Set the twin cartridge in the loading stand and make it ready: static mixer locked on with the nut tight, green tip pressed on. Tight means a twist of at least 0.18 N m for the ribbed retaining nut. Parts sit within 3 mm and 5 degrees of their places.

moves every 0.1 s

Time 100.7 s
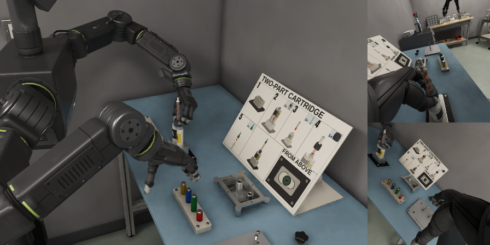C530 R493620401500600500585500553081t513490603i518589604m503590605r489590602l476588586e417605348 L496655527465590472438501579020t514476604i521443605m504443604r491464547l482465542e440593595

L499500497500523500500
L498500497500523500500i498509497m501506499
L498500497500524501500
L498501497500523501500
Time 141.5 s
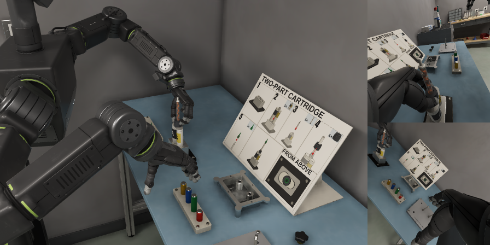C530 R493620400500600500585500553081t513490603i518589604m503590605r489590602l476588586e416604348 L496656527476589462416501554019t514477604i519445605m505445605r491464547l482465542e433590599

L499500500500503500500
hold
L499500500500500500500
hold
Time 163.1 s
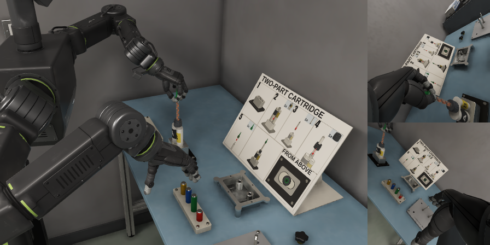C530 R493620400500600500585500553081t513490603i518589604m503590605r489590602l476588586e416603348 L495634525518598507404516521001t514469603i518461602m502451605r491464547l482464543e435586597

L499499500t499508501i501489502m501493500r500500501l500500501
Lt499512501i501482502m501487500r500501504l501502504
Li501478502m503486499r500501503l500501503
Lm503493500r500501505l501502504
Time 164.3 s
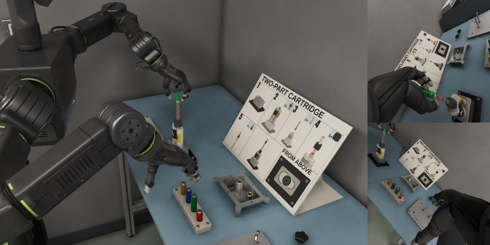C530 R493620400500600500585500553081t513490603i518589604m503590605r489590602l476588586e416603348 L495632526506600506402505521031t512482604i520439605m505439605r491466555l482467550e437584597

L500491500499500510500
L499494500499500506500
L499497500
hold
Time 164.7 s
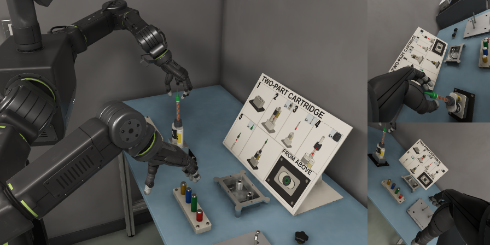C530 R493620400500600500585500553081t513490603i518589604m503590605r489590602l476588586e416603348 L495629525497600505402496521031t512482604i520439605m505439605r491466555l482467550e438582596

hold
L499492503t500503500i500497500m500498500
L500485505m500497500
L500479509t500506500i500495500m500495500
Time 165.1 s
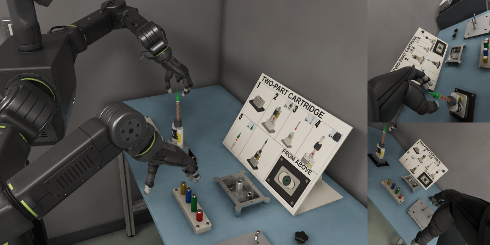C530 R493620400500600500585500553081t513490603i518589604m503590605r489590602l476588586e416603348 L495626526497600505402496521035t512485604i520436605m505436605r491466555l482467550e437581596

L500478513t500503500i500498500m500498500
L501478520499502499500t500506500i500494500m500494500
L501479526497503499500t500502500i500498500m500498500
L500481532497505498500t500507500i500493500m500493500
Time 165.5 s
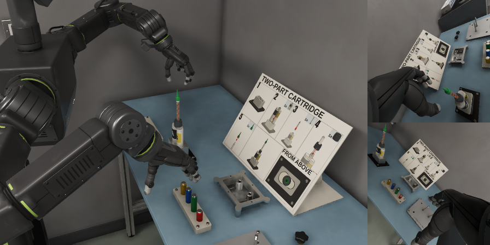C530 R493620400500600500585500553081t513490603i518589604m503590605r489590602l476588586e416603348 L496619533498600503403497524045t512489604i520432605m505432605r491466555l482467550e431580599

L500484536497506498500t500502500i500498500m500498500
L499488538498506498500t500507500i500493500m500493500
L500491538499506499500t501502500i500498500m500498500
L500493538499506499500t501507500i500494500m500494500
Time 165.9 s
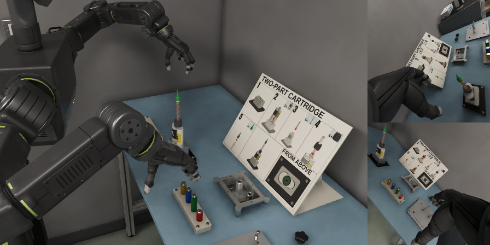C530 R493620400500600500585500553081t513490603i518589604m503590605r489590602l476588586e416603348 L496614547500600501405500531056t513495604i520426605m505426605r491466555l482467550e420583603

L500494537500506499500t500502500i500498500m500498500
L500494537500505499500t500507500i500493500m500493500
L499495536500505500500t500502500i500498500m500498500
L499496534500505500500t500507500i500493500m500493500
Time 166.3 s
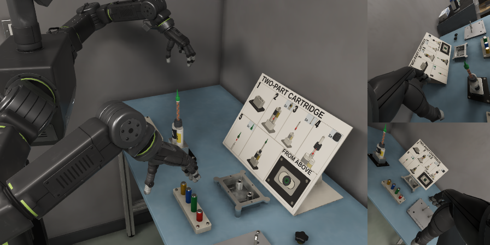C530 R493620400500600500585500553081t513490603i518589604m503590605r489590602l476588586e416603348 L497613558501600500407501537067t513500605i520421606m505421605r491466555l482467550e413586605

L499497531500505500500t500503500i500498500m500497500
L499498527500504499500t500507499i500493499m500492500
L499499523500503499500t500507499i500493499m500493500
L498500515m500494500
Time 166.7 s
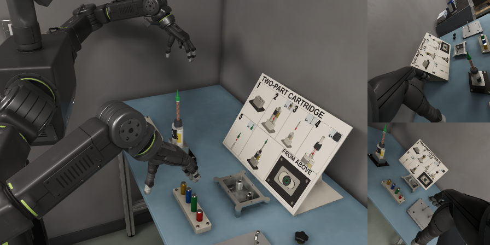C530 R493620401500600500585500553081t513490603i518589604m503590605r489590602l476588586e416603348 L497612569501600499409502542080t512509604i520412604m505412605r491466555l482467550e409587605

L498500507501501500500
hold
hold
hold
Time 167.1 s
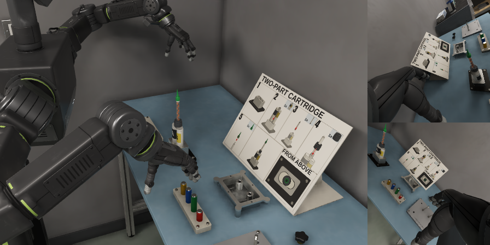C530 R493620400500600500585500553081t513490603i518589604m503590605r489590602l476588586e416603348 L496612570501600500410501543080t512510603i520410604m505411605r491466555l482467550e408588605

hold
L499499500
hold
L499499499
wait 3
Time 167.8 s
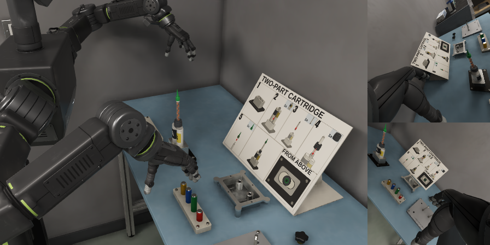C530 R493620400500600500585500553081t513490603i518589604m503590605r489590602l476588586e416603348 L496612570501600500410501543080t512510603i520410604m505411605r491466555l482467550e408588605

hold
hold
hold
hold
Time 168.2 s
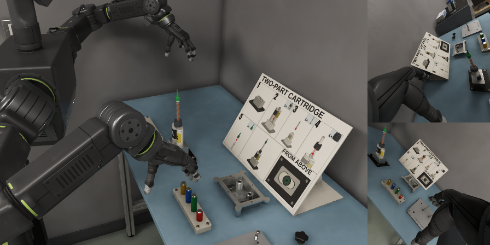C530 R493620400500600500585500553081t513490603i518589604m503590605r489590602l476588586e416603348 L496612570501600500410501543080t512510603i520410604m505411605r491466555l482467550e408588605

hold
hold
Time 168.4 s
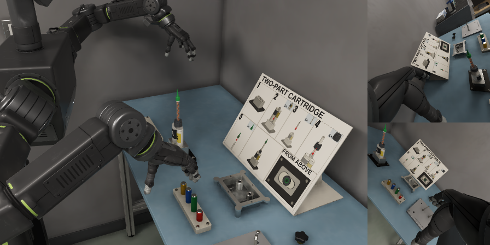C530 R493620400500600500585500553081t513490603i518589604m503590605r489590602l476588586e416603348 L496612570501600500410501543080t512510603i520410604m505411605r491466555l482467550e408588605

hold
hold
hold
hold
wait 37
done
